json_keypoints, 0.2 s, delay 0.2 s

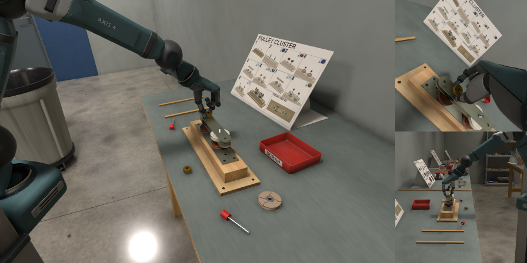R 411 -458 130, 0 0 -100, 59 -81 0, 6, tips 5 32 125, 25 61 126, 7 45 70. Base. Camera -323 -593 505, 84 20 -51, 19 -98 -7
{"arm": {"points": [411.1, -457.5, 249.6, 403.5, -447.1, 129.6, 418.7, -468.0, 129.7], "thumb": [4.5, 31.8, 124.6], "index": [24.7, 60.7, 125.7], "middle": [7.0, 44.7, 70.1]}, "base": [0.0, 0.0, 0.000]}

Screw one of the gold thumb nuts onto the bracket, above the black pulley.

{"arm": {"points": [410.8, -457.8, 249.4, 404.8, -449.6, 129.4, 416.7, -466.0, 129.4], "thumb": [18.1, 41.6, 121.5], "index": [17.6, 52.2, 122.6], "middle": [6.9, 44.7, 69.4]}}
